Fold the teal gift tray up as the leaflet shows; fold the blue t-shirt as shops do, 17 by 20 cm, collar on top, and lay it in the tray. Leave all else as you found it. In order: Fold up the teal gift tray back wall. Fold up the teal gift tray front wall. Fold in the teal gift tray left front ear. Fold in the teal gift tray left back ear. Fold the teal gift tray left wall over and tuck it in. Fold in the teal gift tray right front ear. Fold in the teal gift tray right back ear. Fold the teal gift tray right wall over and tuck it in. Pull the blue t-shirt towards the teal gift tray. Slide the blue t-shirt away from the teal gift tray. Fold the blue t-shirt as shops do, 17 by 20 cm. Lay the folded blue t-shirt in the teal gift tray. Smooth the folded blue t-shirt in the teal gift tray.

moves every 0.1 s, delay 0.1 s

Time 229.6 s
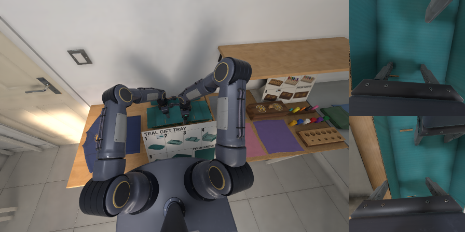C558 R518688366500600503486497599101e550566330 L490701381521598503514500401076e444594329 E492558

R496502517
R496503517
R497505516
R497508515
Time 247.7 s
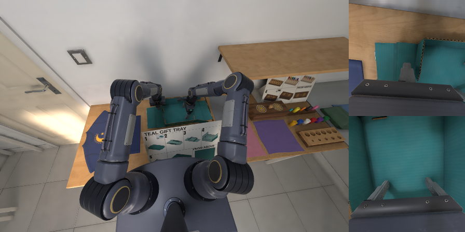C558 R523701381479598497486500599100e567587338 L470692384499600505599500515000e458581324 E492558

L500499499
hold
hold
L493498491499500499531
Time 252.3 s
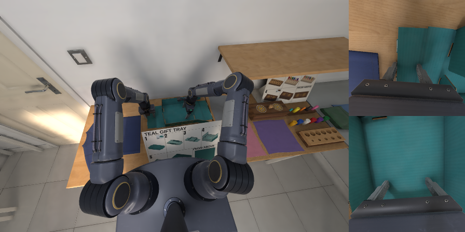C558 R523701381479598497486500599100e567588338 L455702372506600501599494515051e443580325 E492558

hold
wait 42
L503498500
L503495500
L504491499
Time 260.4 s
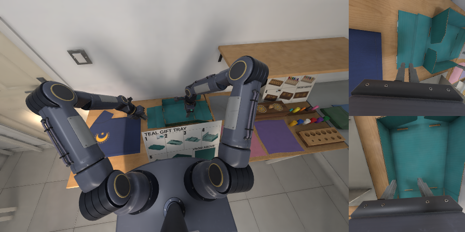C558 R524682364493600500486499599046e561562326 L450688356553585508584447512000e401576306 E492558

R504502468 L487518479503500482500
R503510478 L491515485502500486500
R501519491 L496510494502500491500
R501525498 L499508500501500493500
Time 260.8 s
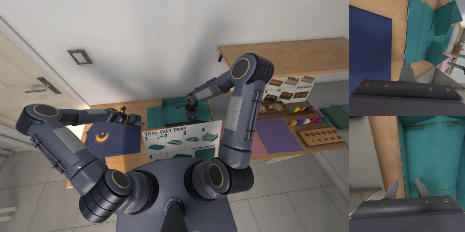C558 R525686356493600500485499599046e560561326 L446694350569572510571430510000e386591299 E492558

R500525499 L500508501501500494500
R500525499 L500508500501500494500
R500523500 L500508500501500494500
R501514500 L500505499
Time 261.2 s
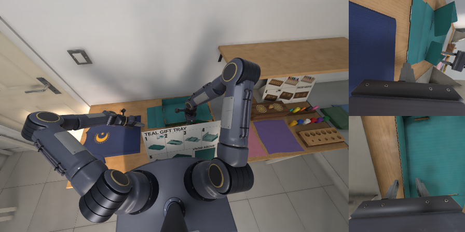C558 R525696356493600499485500599046e557569331 L446697351575565511564424509000e383599298 E492558

R501505500
hold
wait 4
L502500499
hold
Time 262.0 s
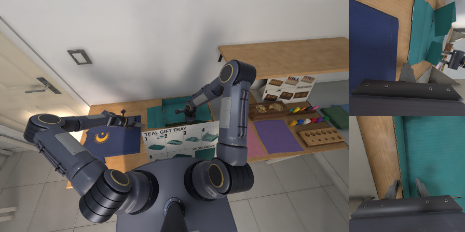C558 R525698356493600499485500599046e556570331 L446698351576564511564423509000e382600298 E492558

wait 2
R501500499500500500489
R501500499500500500477
hold
R500499500500501500466
hold
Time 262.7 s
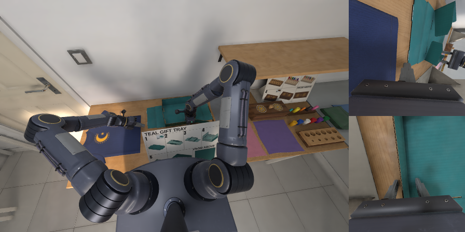C558 R525698356493600499485500599046e556570332 L446698351576564511564423509000e382600298 E492558

R500499500500500500460
R501500500500500500460
R501501500500500500468
hold
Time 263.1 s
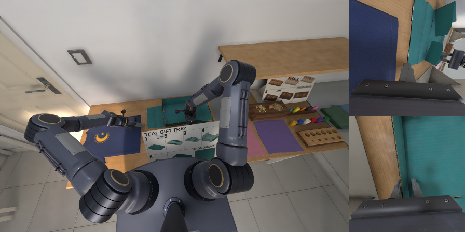C558 R525698356493600499486500599011e556570332 L446698351576564511564423509000e382600298 E492558

hold
hold
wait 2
R500493498
R500486498
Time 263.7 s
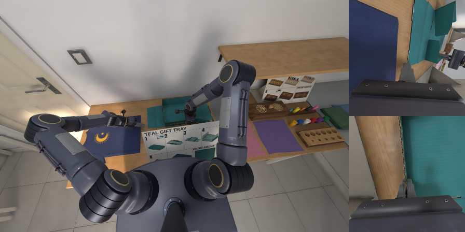C558 R525697356493600499486500599002e557569331 L446698351576564511564423509000e382600298 E492558

R500481499
R501481500
R501481500499500501500
R500483500
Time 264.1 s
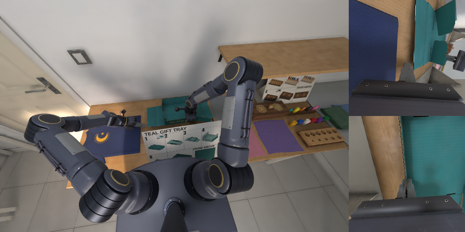C558 R525689356493600499486500599002e559564328 L446698351576564511564423509000e382600298 E492558

R500489499
hold
hold
hold
L505496500
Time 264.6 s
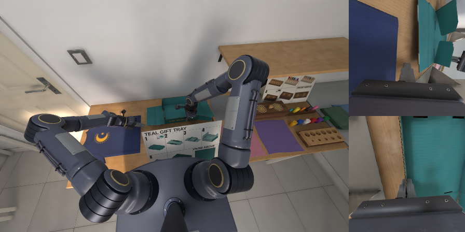C558 R525687356493600498486501599002e560563326 L446698351576564511564423509000e382600298 E492558

L510494500500500499500
L512494501
L510496501
L509496501
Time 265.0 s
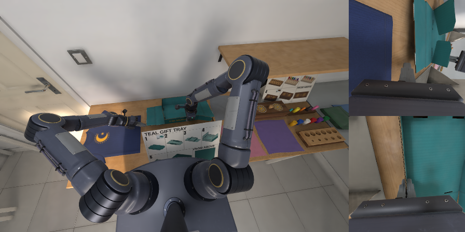C558 R525687356493600498486501599002e560563326 L450697351576564511563423510000e383599299 E492558

R501501499 L507497500
R501507499 L506497500
R500515499 L504497500
R499519499 L504497500
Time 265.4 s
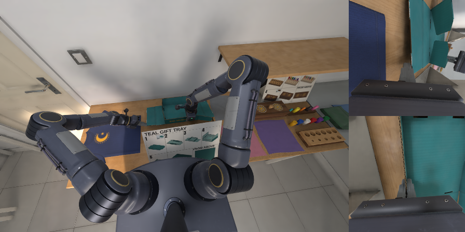C558 R525689356493600498486501599002e559565328 L452695352576564511563423509000e384599300 E492558

R499518499 L504498500
R501518499 L503497500
R501516499 L504495500
R501511499 L507487500500500498500
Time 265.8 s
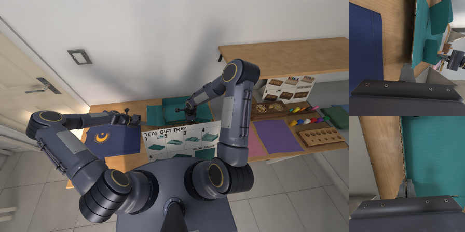C558 R525697356492600499486500599002e558570332 L453695352576564511563423509000e385598300 E492558

L511479501501500496514
L514476501501500495510
L516479502501500494525
L520484502501501493500
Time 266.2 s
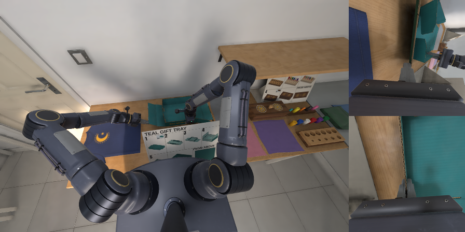C558 R525698357493600500486499599002e557570332 L459686353580558512558419509000e384595299 E492558

L523489502501500492540
L526493502501500493532
L527497503501500495538
L526500503
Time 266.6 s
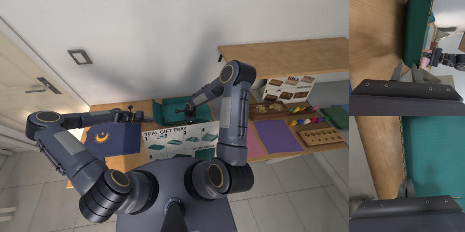C558 R525698357493600499486500599002e557570332 L467683354585551512550414508040e385600301 E492558

L525503503500500499515
L525504503
L526503503
L525500503
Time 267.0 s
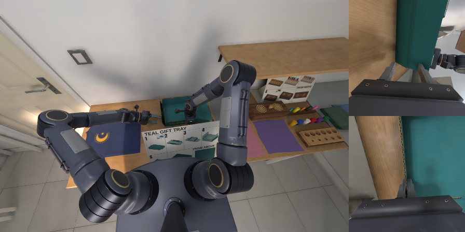C558 R525698357493600499486500599002e557570332 L477684355586549512549413507062e388603305 E492558

L522496502
L514496501
hold
hold
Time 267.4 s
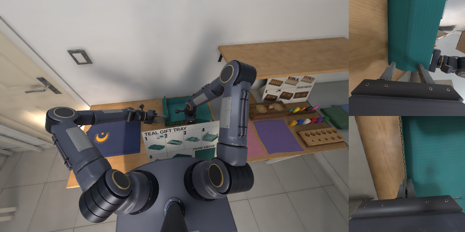C558 R525698357493600499486500599002e557570332 L484683356586550512549413508061e391603308 E492558

hold
L506498500500500502500
L509499500500500505500
L509500500499500509500
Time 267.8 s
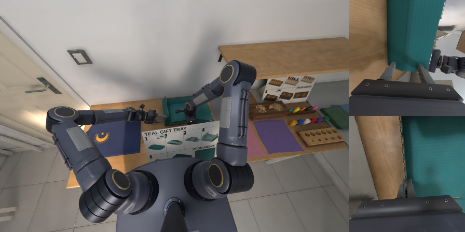C558 R525698357493600499486500599002e557570332 L485683356585551512551414508061e393601309 E492558

L507501500498501514500
L506502500497501516500
L506503499497500518500
L505504499497500518500
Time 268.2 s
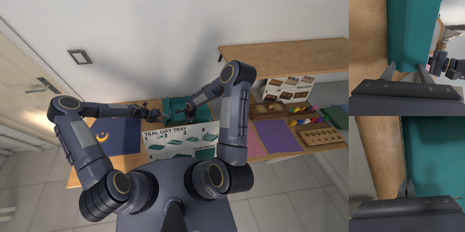C558 R525698357493600499486500599002e557570332 L488684357574567510566426510062e406587315 E492558

L505504499497500519503
L504505499497500520497
L504505499497500520495
L502505500497500520500
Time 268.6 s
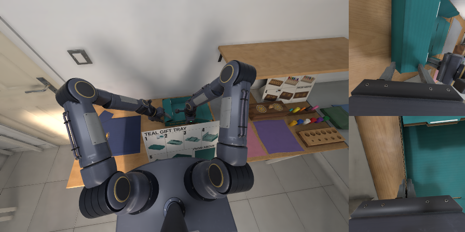C558 R525698357493600499486500599002e557570332 L489686356553584507583446512064e429572318 E492558

L502504501497500520491
L501505501497500520500
L500504501497500519500
L499503501498500512500
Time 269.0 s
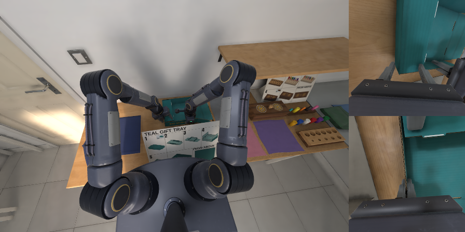C558 R525698357493600499486500599002e556570332 L490688357529596504595471514064e455566317 E492558

hold
L497501500500500502500
hold
hold
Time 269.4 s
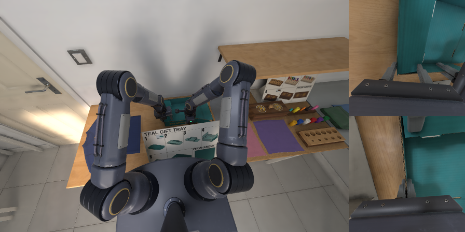C558 R525698357493600499486500599002e557570332 L490688357521598503597478514055e459566316 E492558

hold
L497503500499500506497
L496506500498500511490
L497509500499499514500
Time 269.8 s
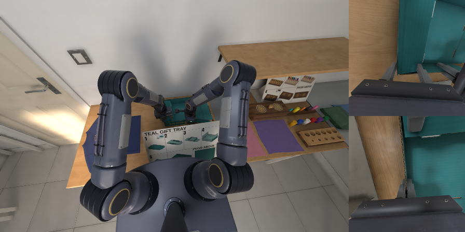C558 R525698357493600499486500599002e557570332 L490689357514599501598486514052e465566315 E492558

L496510499499499513490
L496511499499500509500
L495512499499500505489
L494512498
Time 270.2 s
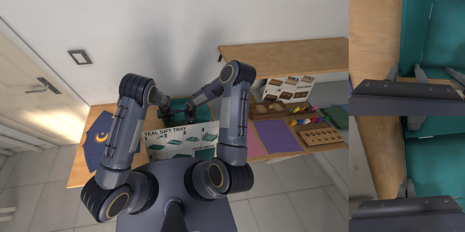C558 R525698357493600499486500599002e556570332 L488692357502600500599498514038e475570314 E492558

L496511498500500500493
L495508497
L496506497
L496504497500499500497
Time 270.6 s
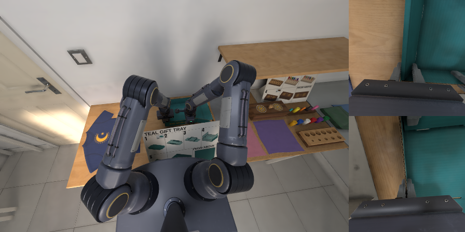C558 R525698357493600499486500599002e557570332 L487695357501600500599499514028e475571315 E492558

hold
hold
hold
L496500498499500501492
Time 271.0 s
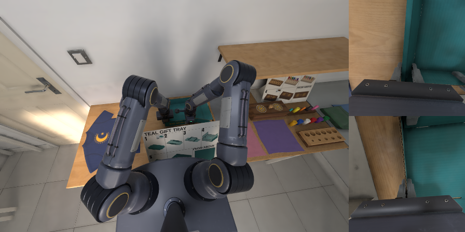C558 R525698357492600499486500599002e557570332 L486696356501600500599499514023e475571315 E492558

L494499498499500501490
L494499498500500501490
L493498498500500501490
L494498498499500502490
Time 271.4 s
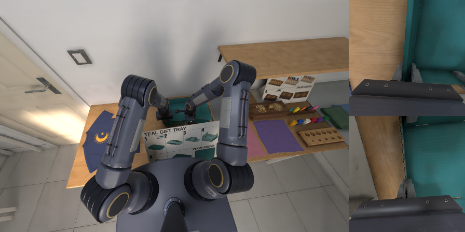C558 R524698356492600499486500599002e556570332 L486696356502600501599498514021e473571315 E492558

hold
hold
L495499499499500502500
hold
hold
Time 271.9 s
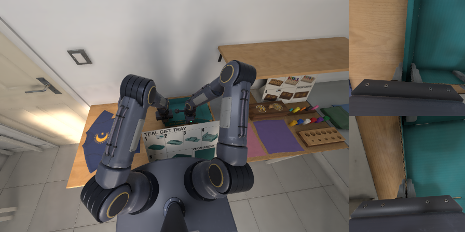C558 R524698356492600499486500599002e556570332 L486696356503600501599497514020e473571315 E492558

hold
L494499498
hold
hold
L494500499
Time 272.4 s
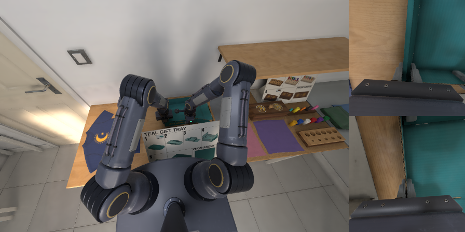C558 R524698356492600499486500599002e556570332 L486696356503600501599497515020e473570315 E492558

hold
hold
hold
L496499499499500503505
L497499499499500503515
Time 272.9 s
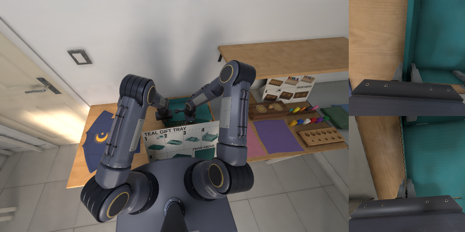C558 R524698356492600499486500599002e556570332 L486696356503600501599497514020e473571315 E492558

L499499499499500502511
L500500500
L500503500499500502500
L499506499500500503500
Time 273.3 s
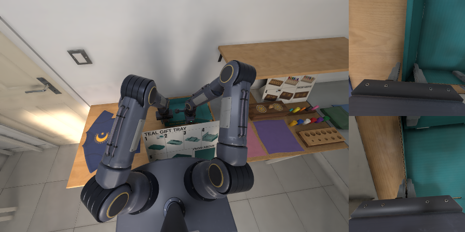C558 R525698357492600499486500599002e556570332 L486696356501600500599499514031e474571316 E492558

L498507499500500503500
L499507499
L499507499499500502500
L499507499500500502490
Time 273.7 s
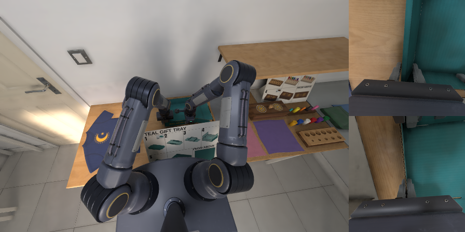C558 R524698357492600499486500599002e557570332 L486699356498600499599502514028e477574316 E492558

L498504499
L495504499500500501490
L495504499499499502490
L495504499499499502490
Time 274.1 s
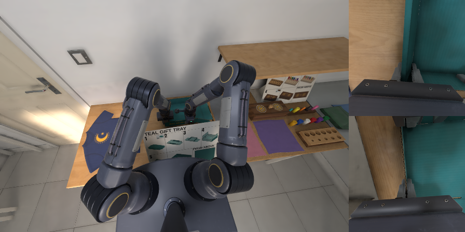C558 R524698357492600499486500599002e556571332 L486699357499600500599501514023e476574317 E492558

L495504499500500503490
L495504499500500503490
hold
L495504499
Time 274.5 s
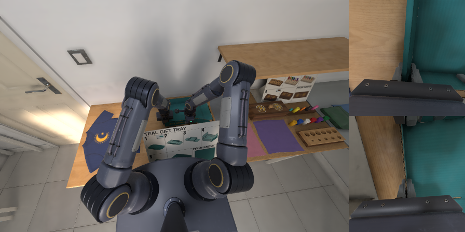C558 R524698357492600499486500599002e556571332 L486699357500600500599500514021e475574317 E492558

hold
hold
hold
L495504499500500500490
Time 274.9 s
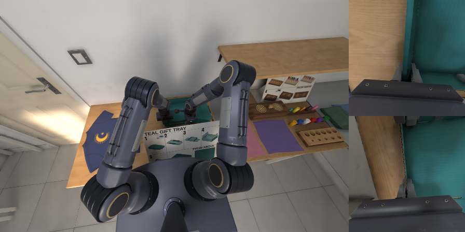C558 R524698357492600499486500599002e556571332 L486699357500600500599500514020e475574317 E492558

L495504499500500497500
L495503499501500496490
L495503499501499496491
L496503499501499495493
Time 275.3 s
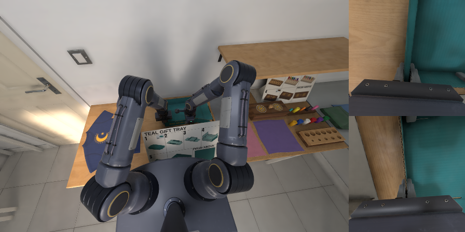C558 R525698357492600499486500599002e557571332 L485699356507600501599493514013e469573318 E492558

L496503499501500494494
L495502499501500492494
L495502499501500491493
hold
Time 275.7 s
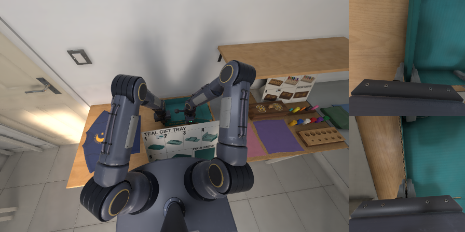C558 R524698357492600499486500599002e556570332 L485699356513599502598487514015e463572319 E492558

L495502498
hold
hold
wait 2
L494502498500500500500
